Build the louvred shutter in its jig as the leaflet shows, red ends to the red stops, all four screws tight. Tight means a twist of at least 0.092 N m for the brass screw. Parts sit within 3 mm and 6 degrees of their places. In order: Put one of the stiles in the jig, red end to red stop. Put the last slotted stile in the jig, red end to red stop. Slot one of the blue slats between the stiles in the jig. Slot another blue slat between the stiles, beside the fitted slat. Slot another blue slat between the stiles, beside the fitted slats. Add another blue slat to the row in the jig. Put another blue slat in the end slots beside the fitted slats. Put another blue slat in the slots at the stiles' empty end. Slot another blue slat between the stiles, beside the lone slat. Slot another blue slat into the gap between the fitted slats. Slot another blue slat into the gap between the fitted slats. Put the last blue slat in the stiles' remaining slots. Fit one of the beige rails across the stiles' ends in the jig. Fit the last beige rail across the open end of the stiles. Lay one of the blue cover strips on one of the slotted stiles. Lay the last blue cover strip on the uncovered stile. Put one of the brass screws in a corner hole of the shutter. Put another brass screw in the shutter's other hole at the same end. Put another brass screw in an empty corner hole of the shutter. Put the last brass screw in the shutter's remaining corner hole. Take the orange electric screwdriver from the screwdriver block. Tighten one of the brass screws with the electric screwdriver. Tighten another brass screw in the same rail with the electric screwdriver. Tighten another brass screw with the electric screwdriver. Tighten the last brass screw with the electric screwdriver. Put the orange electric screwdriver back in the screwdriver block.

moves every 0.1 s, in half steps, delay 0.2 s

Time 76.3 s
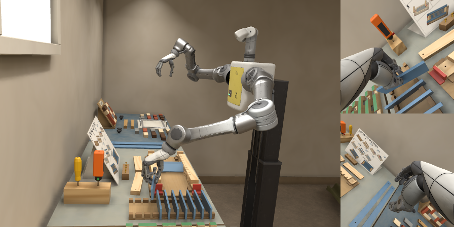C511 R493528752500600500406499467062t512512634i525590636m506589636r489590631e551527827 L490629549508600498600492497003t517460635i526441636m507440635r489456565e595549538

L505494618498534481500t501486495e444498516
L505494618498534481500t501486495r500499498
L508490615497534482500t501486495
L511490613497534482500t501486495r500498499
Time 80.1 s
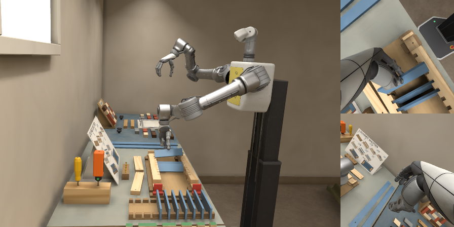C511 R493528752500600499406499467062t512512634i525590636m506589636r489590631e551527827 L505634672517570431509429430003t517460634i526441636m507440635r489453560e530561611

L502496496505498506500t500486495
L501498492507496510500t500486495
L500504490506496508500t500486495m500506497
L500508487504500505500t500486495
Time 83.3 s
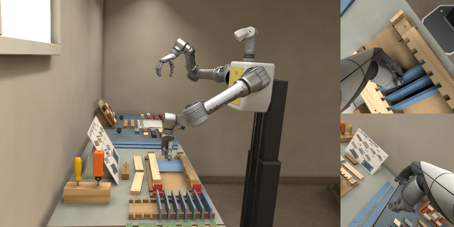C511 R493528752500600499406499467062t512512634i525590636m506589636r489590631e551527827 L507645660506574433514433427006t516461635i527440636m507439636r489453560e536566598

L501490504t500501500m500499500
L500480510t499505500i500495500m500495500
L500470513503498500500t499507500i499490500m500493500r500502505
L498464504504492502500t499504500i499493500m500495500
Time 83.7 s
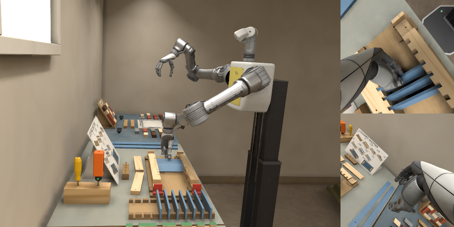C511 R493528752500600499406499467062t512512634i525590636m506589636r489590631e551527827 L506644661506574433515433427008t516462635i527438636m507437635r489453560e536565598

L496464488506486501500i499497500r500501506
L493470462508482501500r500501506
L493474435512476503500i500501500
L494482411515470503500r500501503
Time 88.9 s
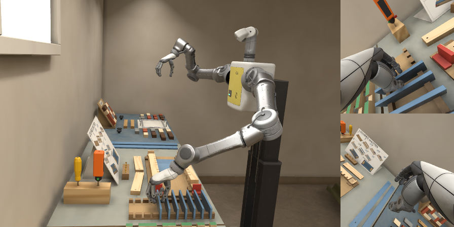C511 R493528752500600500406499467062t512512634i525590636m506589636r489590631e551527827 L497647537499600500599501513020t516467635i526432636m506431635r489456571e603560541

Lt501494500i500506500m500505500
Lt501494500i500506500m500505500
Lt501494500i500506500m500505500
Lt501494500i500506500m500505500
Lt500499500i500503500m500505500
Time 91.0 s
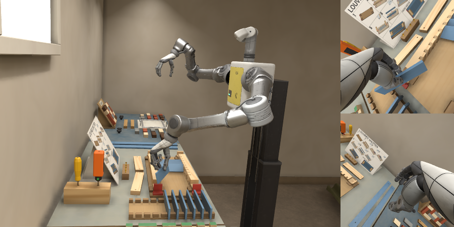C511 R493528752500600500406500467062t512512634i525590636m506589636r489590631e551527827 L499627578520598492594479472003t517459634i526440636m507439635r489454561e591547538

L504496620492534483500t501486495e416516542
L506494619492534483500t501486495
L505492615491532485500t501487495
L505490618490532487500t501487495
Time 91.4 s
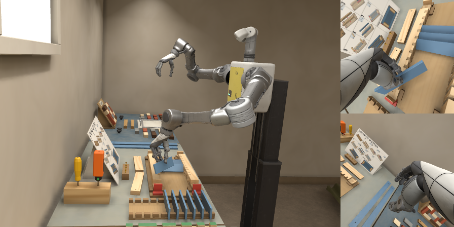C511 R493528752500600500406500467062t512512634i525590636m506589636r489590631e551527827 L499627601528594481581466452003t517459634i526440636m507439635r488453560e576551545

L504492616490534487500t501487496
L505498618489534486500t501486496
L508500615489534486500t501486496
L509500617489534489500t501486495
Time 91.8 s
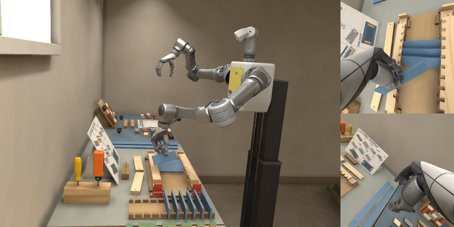C511 R493528752500600500406500467062t512512634i525590636m506589636r489590631e551527827 L500626627531589466562454436004t517459634i526440636m507439635r488453560e555555561

L510502618489534489500t501486495
L510504618486532488500t501486495
L509504617487532490500t501487495e430500622
L508504615485534491500t501487495e440496625
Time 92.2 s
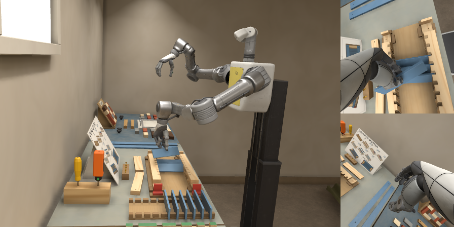C511 R493528752500600500406500467062t512512634i525590636m506589636r489590631e551527828 L501626648529583452543444429003t517459634i526440636m507439635r488453560e543557576

L510506608487532493500t501487495e449498627
L511510600488530491500t501487496
L512514581491526492500t501487496
L510518563494522495500t501487496
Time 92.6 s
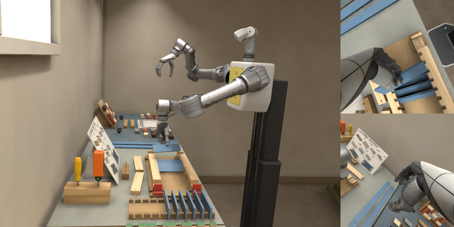C511 R493528752500600500406500467062t512512634i525590636m506589636r489590631e551526827 L502627671523575438522434428004t517459634i526440636m507439635r488453560e530557601

L508522537496514498500t501486496
L505520516497508500500t501486495
L504518499t501486495
L504512495t501487495
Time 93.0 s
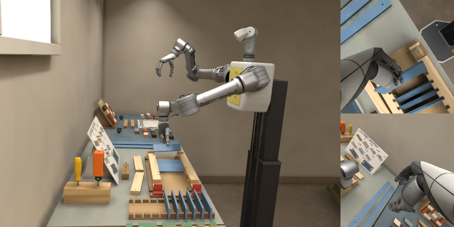C511 R493528752500600499406499467062t512512634i525590636m506589636r489590631e550526827 L503632682517571431510429430003t517459635i526440636m507439635r488453560e527558620

L504506495t501487496
Lt501487496
Lt501487496
Lt501486495
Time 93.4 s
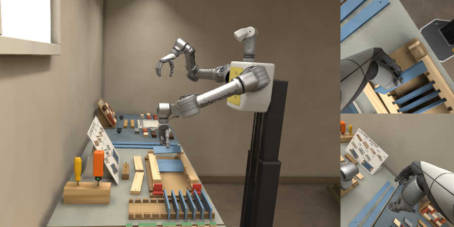C511 R493528752500600499406499467062t512512634i525590636m506589636r489590631e551526827 L504634682516571431509429430004t517459634i526440636m507439635r488453560e528559620

Lt501487495
Lt501487495
L504498495t501487496
Lt501487496
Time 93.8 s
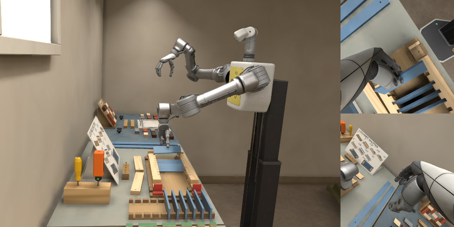C511 R493528752500600499406499467062t512512634i525590636m506589636r489590631e551526827 L504634682516571431510430430004t517459634i526440636m507439635r488453560e528559620

L504498495t501487496
Lt501487496
Lt501487496
Lt501487495
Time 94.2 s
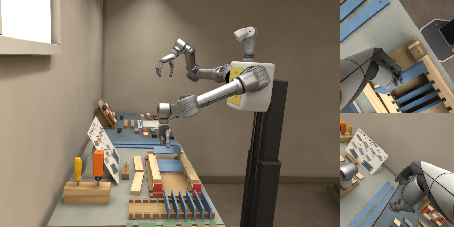C511 R493528752500600499406499467062t512512634i525590636m506589636r489590631e551526827 L504634681516571431510430430004t517459634i526440636m507439635r488453560e528559619

L503500498t501487495
L502500493503498500500t501487496
L503502488506498501500t501487496
L505504484508496501500t501487496
L505506484508496501500t501487496
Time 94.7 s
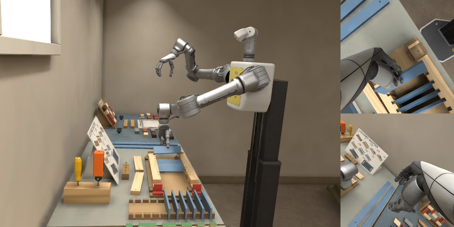C511 R493528752500600499406499467062t512512634i525590636m506589636r489590631e551527827 L504634681516571432510430429004t517459634i526440636m507439635r488453560e528560619

L502508486t501487496
L500510490501500502500t501487496
L501510492500502503500t501487495
L503508490501504504500t501487495
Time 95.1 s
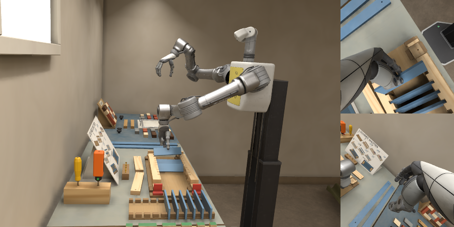C511 R493528752500600499406499467062t512512634i525590636m506589636r489590631e551527827 L504636678517574436512433426004t517459634i526440636m507439635r488453560e529561614

L507508487501506504500t501487496
L509508488499506506500t501487496
L507508490499504506500t501487496
L505504494t501487496
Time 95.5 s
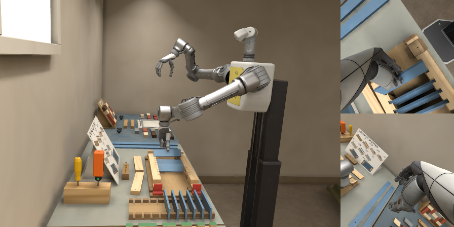C511 R493528753500600499406499467062t512512634i525590636m506589636r489590631e551527827 L504638677514575435511434426004t517459634i526440636m507439635r488453560e530562612

Lt501487496
L503498498500502500500t501487496
Lt501487496
Lt501487496
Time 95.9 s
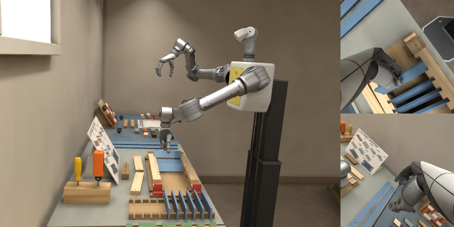C511 R493528752500600499406499467062t512512634i525590636m506589636r489590631e551527827 L505639675511575435512434426004t517459635i526440636m507439635r488453560e531563611

L503500498t501487496
L504504492501500502500t501487496
L506510485t501487496
L506514475503500500500t501487496
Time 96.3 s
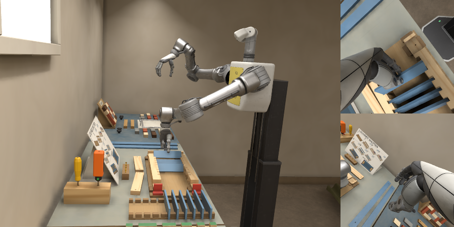C511 R493528752500600499406499467062t512512634i525590636m506589636r489590631e551527827 L505640675511575435511434426004t517459635i526440636m507439635r488453560e531563610

L508518471503500500500t501487495
L507522470t501487495
L506522475t501487496
L505518481t500488496
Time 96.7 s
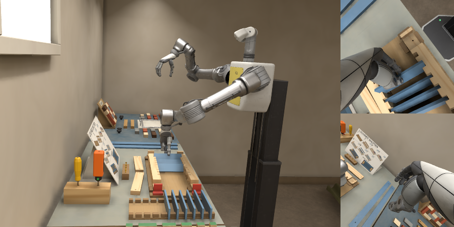C511 R493528752500600499406499467062t512512634i525590636m506589636r489590631e551527827 L506644670510576436512435425003t517459634i526440636m507439635r488453560e533565605

L505510486t500487496
Lt501487496
Lt500487496
L503498498t500487496
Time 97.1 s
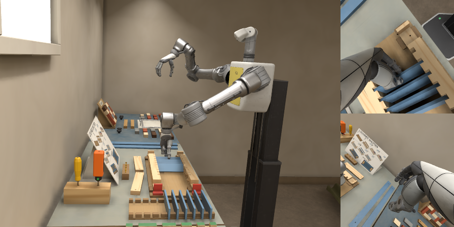C511 R493528752500600499406499467062t512512634i525590636m506589636r489590631e551527827 L506646668510576436511435425003t517459634i526440636m507439635r488453560e534566604

Lt500487496
Lt500494498i499504499m499503499
L502496499t500500499i500501500m500501500
Lt500501500i500499500m500499500
hold
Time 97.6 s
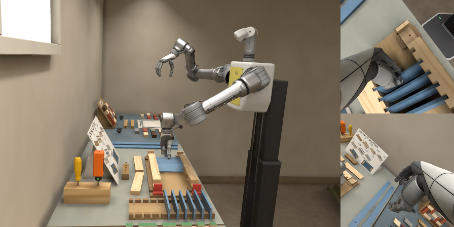C511 R493528752500600499406499467062t512512634i525590636m506589636r489590631e551527827 L506646667510576436511435425005t517460634i526439637m507438636r488453560e534566604

L501494502t500501500i500499499m500499499
L502488506t500501500
L500480510t499505500i499495500m500495500
L497470512500498500500t499507500i500492500m500492500r500502505
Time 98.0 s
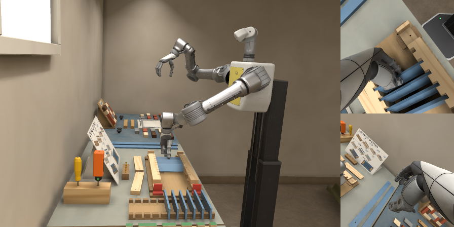C511 R493528752500600499406499467062t512512634i525590636m506589636r489590631e551527827 L506646668510576436512435425008t517461634i526437636m507437635r488453560e534566604

L496464505503494500500i499494499r500501505
L497462490505488504500i500498500m500498500r501501506
L499466463508482504500i500501500m500502500r501501505
L501472436511476504500r500501505e518484425
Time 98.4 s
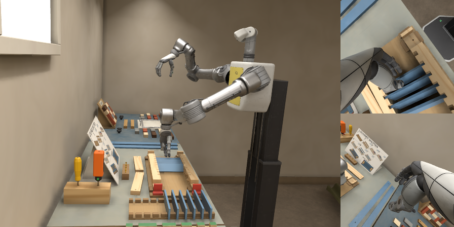C511 R493528753500600499406499467062t512512634i525590636m506589636r489590631e551527827 L505639669512577438515437424022t516468634i525430635m507429635r489455566e533563603

L500478412512470506500r500501503
L501482393512466506500r500501502
L502486385515466506500
L504492384515466506500
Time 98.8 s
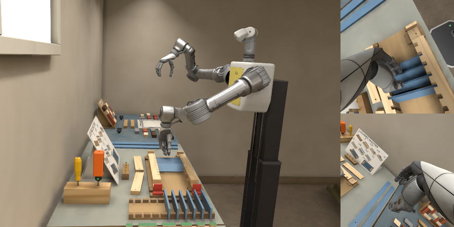C511 R493528752500600499406499467062t512512634i525590636m506589636r489590631e551527827 L505634654520583448533444424020t516468634i526431636m507431635r489456571e540560584

L504496384513464507500
L502498382512464509500
L499498384512464509500
L499496387511466511500
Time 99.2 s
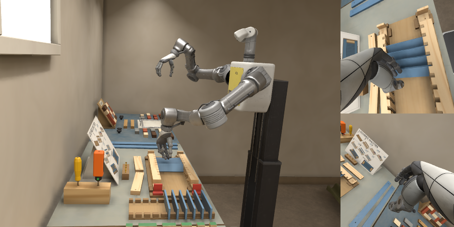C511 R493528752500600499406499467062t512512634i525590636m506589636r489590631e551527828 L506633631527589462554454430020t516468634i526431636m507431635r489457571e556558562

L497494388510466513500
L499496387510466513500
L499498387510464513500
L502498388510464513500e571472455
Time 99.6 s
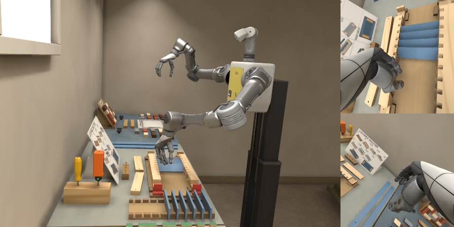C511 R493528752500600499406499467062t512512634i525590636m506589636r489590631e551527828 L505633611527593474571463440020t516468634i526431636m507431635r489457571e568555551

L504498388508466514500
L507500388507466515500
L509502390505466514500
L507500388504464515500
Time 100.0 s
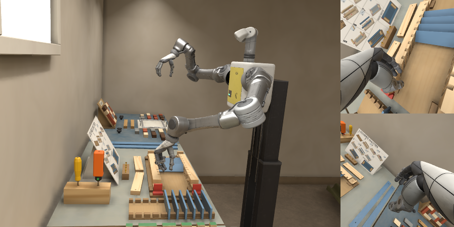C511 R493528752500600499406499467062t512512634i525590636m506589636r489590631e551527827 L505633586522597489588475460020t516468634i526431636m507431635r489457571e588548540

L506500390502464516500
L503502389501466517500
L501502390501466517500
L503504389502466516500
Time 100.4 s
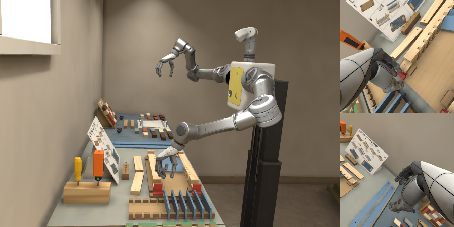C511 R493528752500600499406499467062t512512634i525590636m506589636r489590631e551527827 L505634564514599496598485483020t516468634i526431636m507431635r489457571e600546536

L507510398502468516500
L510518414501472514500
L510524434499478511500
L507526457499486508500
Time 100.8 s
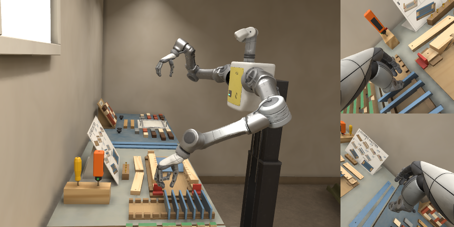C511 R493528752500600499406499467062t512512634i525590636m506589636r489590631e551527827 L505635545505600499600495503020t516468634i526431636m507431635r489457571e607546535

L502522476499492506500
L500516490
L499510498
L501504502
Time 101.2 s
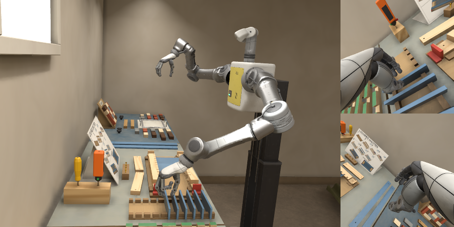C511 R493528752500600499406499467062t512512634i525590636m506589636r489590631e551527827 L506640537500600500599500512020t516468634i526431636m507431635r489457571e611551536

hold
hold
hold
hold
hold
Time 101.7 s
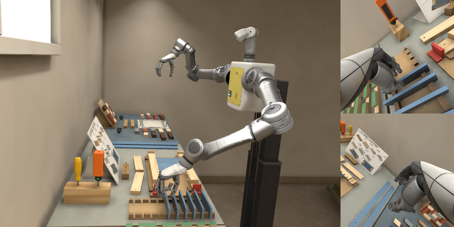C511 R493528752500600500406499467062t512512634i525590636m506589636r489590631e551527827 L506641537500600500599500513020t516468634i526431636m507431635r489457571e611552537

L501498504
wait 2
L501496502
hold
L501498502
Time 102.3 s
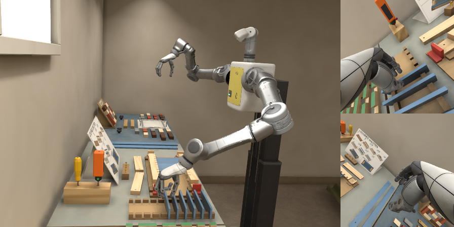C511 R493528752500600500406499467062t512512634i525590636m506589636r489590631e551527827 L506641537500600500599500513020t516468634i526431636m507431635r489457571e611553537

L501502502
L501508502500498500500
L501516502
L504524502
